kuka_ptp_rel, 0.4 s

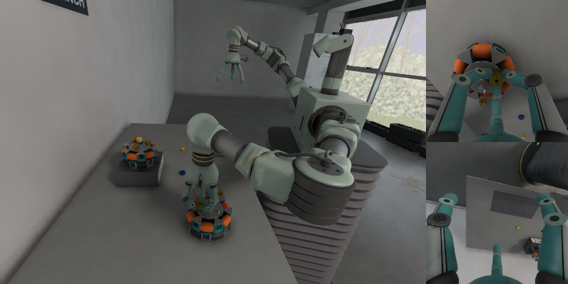R joints 142 53 -117 80 -119 142 59, 450 -410 365, 0 0 -100, 0 100 0, 142, tips 0 -82 147, 71 41 147, -71 41 147. L joints 91 72 -88 113 -126 113 41, 417 396 91, 0 0 -100, 80 59 0, 19, tips 0 17 146, 16 -8 146, -15 -9 146. Torso joints 340. Base. Camera 314 865 513, 15 -90 -41, -98 -20 7

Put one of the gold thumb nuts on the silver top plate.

L: PTP_REL {A1 0.09, A2 0.11, A3 0.03, A4 0.07, A5 0.01, A6 0.14, A7 -0.12}
L: GRIP(9.3)
L: SET_thumb({thumb_x 0.0, thumb_y 11.4, thumb_z 5.0})
L: SET_index({index_x 14.3, index_y -9.2, index_z 7.6})
L: SET_middle({middle_x -11.7, middle_y -5.9, middle_z 6.0})
